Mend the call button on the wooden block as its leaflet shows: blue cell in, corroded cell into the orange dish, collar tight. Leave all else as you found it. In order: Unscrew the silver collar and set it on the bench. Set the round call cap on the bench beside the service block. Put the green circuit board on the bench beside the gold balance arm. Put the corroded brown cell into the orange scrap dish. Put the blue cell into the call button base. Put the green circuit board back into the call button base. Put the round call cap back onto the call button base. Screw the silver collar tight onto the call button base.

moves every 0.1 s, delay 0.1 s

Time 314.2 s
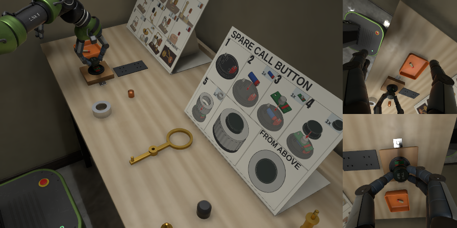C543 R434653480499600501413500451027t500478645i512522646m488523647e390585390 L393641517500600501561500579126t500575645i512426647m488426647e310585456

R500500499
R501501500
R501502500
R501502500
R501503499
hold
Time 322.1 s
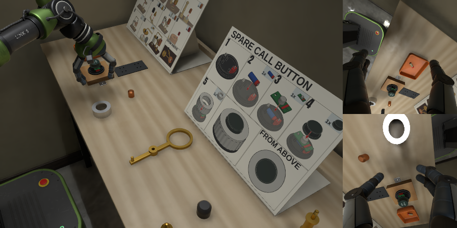C543 R442651448499600501403500476070t500456645i512543646m488543646e383587371 L393641517500600501561500579126t500575645i512426647m488426647e310585456

R508509466499509499500
R508511466499509499500
R508511468500509499500
R507510470500508500500
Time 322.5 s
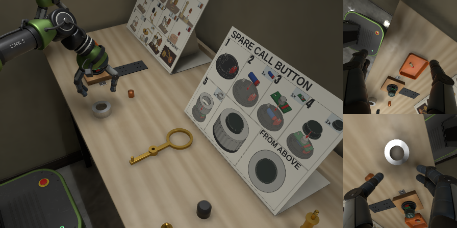C543 R445654437500600500401500487071t500455645i512543646m488543646e379586365 L393641517500600501561500579126t500575645i512426647m488426647e310585456

R505508476500506500500
R503505483500504500500
R502503491
hold
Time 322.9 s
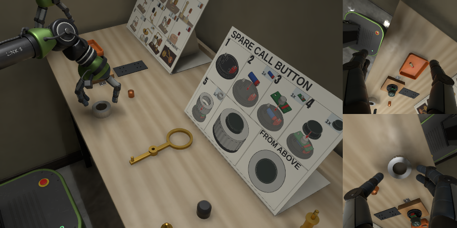C543 R447657429499600501400499494071t500455645i512543646m488543646e376586363 L393641517500600501561500579126t500575645i512426647m488426647e310585456

R499500498
hold
R499499499
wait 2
R499501499t500501500i500499500
R499503499m500499500
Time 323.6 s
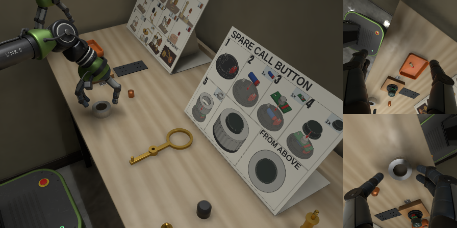C543 R447657428500600501400500495071t500455645i512543646m488543646e376586362 L393641517500600501561500579126t500575645i512426647m488426647e310585456

R499506500
R499507500t500501500
R499508500i500499500
R499509500t500501500
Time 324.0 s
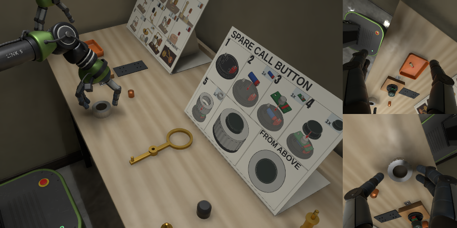C543 R447660428500600501400500495069t500456645i512543646m488543646e376586363 L393641517500600501561500579126t500575645i512426647m488426647e310585456

R500509500t500501500i500499500m500499500
R500509500
R500508500t500505500i500497500m500496500
R500508500t500501500i500499500m500500501
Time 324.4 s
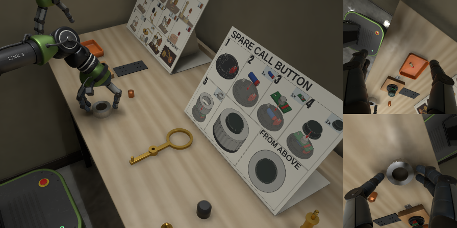C543 R447663428500600501400500495068t500457645i512542646m488542646e377586363 L393641517500600501561500579126t500575645i512426647m488426647e310585456

R499507500m500500501
R499505499
R499503499m500499500
hold
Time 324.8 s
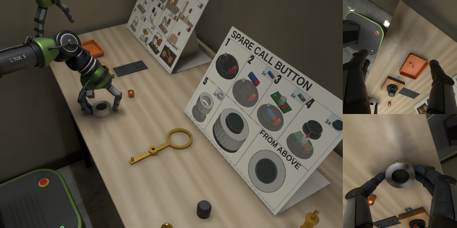C543 R447665429500600501400500495066t500458645i512541646m488541647e377586364 L393641517500600501561500579126t500575645i512426647m488426647e310585456

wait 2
Rt500504500i500496500m500496500
Rt500507500i500494500m500493500
Ri500495500m500495500
Rt500503500
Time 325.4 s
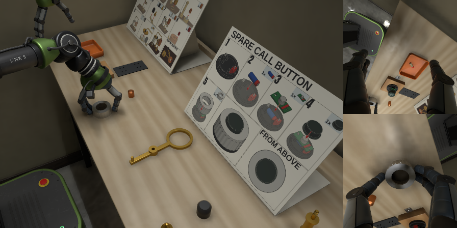C543 R447666429500600501400500495059t500462645i512538646m488538647e377586364 L393641517500600501561500579126t500575645i512426647m488426647e310585456

Rt500500501i500499500m500495500
hold
Rt500503500i500498500m500498500
Rt500513497i500491499m500493498
Rt500522494i500485497m500487497
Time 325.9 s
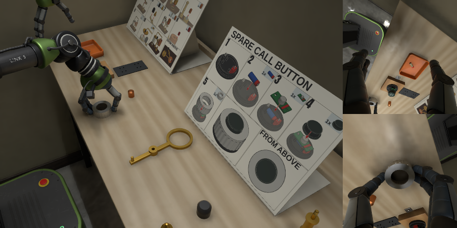C543 R447666429500600501400500495055t500463646i512536647m488534647e377586364 L393641517500600501561500579126t500575645i512426647m488426647e310585456

Rt500524493i500482496m500482496
Rt500522494m500482496
Rt500522494i500480496m500480496
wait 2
R499496500
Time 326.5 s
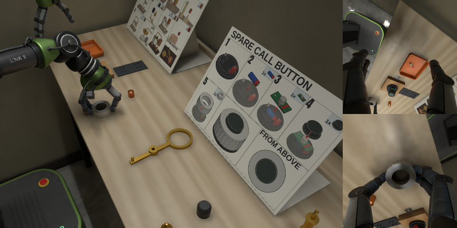C543 R447666428500600501400500495051t500467645i512535646m488534647e377586364 L393641517500600501561500579126t500575645i512426647m488426647e310585456

R499492501500499500500
R498486502500498500500
R498481505500496500500
R496478510500492500500
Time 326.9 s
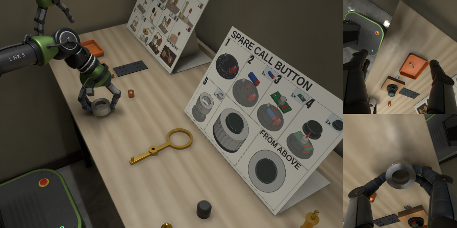C543 R447663429500600501400500493051t500467645i512535646m488534647e377586364 L393641517500600501561500579126t500575645i512426647m488426647e310585456

R495477516500489500500
R494480522499487500500
R492484527500487500500
R491486531500488500500
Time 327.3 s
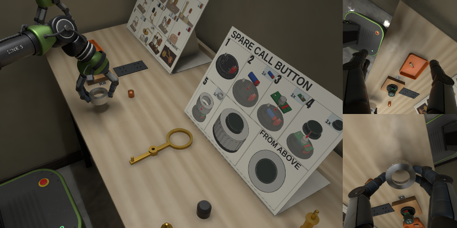C543 R446655435500600500402500480050t500467645i512535646m488534647e377586363 L393641517500600501561500579126t500575645i512426647m488426647e310585456

R490488532500489501500
R490489533500489501500
R491492533500489501500
R491494533500489500500
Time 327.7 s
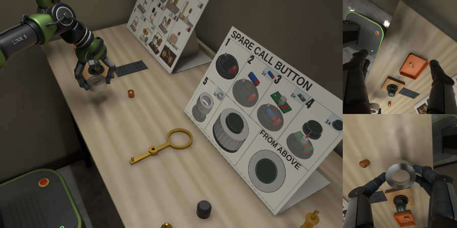C543 R443652446499600499406499467050t500467645i512535646m488534647e381587367 L393641517500600501561500579126t500575645i512426647m488426647e310585456

R492495533500489500500
R492496534501489500500
R492497534501489501500
R491499534500489501500
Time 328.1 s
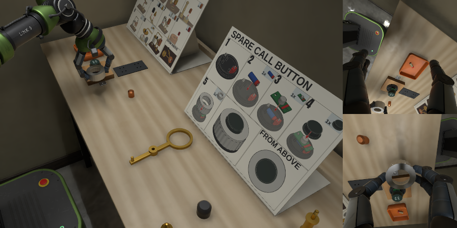C543 R440650458499600499411499455050t500467645i512535646m488534647e385587374 L393641517500600501561500579126t500575645i512426647m488426647e310585456

R491499534500489501500
R491499533500489501500
R492498532500489501500
R493498530500490500500
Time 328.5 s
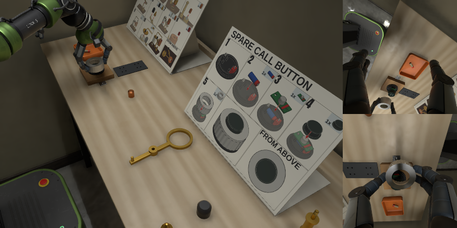C543 R437650470498600499418498443050t500467645i512535646m488534647e388586382 L393641517500600501561500579126t500575645i512426647m488426647e310585456

R494498527500491500500
R495499520500494500500
R495499513500496500500
hold
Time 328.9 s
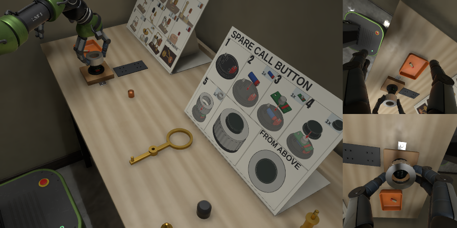C543 R435650479498600498424497435050t500467645i512535646m488534647e391585389 L393641517500600501561500579126t500575645i512426647m488426647e310585456

R498499501501499500500
hold
hold
hold
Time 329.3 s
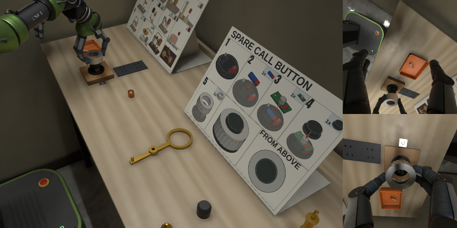C543 R435650480498600498425498434050t500467645i512535646m488534647e391585390 L393641517500600501561500579126t500575645i512426647m488426647e310585456

hold
R499501499
R499502498
R499504498
R499505498
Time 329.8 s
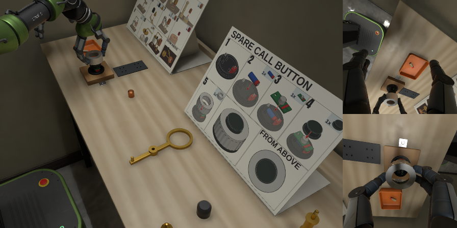C543 R435650480498600498425498434050t500467645i512535646m488534647e391585390 L393641517500600501561500579126t500575645i512426647m488426647e310585456

R499505499
R499506499
R499506499
R499506499
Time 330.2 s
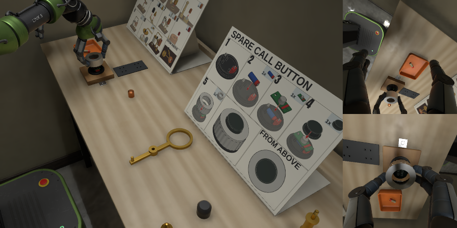C543 R434652480498600498425498434050t500467645i512535646m488534647e391585390 L393641517500600501561500579126t500575645i512426647m488426647e310585456

R500506499
R500505499
R500505499
hold
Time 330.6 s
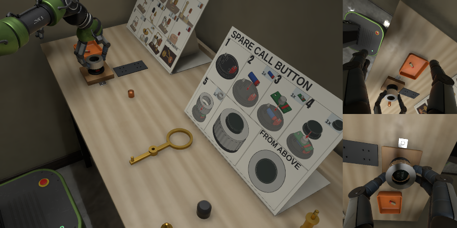C543 R435655480498600498425498434050t500467645i512535646m488534647e391585390 L393641517500600501561500579126t500575645i512426647m488426647e310585456

hold
R499500499
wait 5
R499500499
R499501499
hold
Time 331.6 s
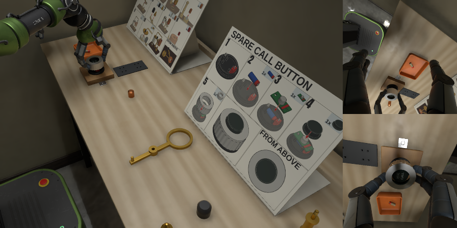C543 R434655480498600498425498434050t500467645i512535646m488534647e391585390 L393641517500600501561500579126t500575645i512426647m488426647e310585456

R500501499
R500501499
R500502499
hold
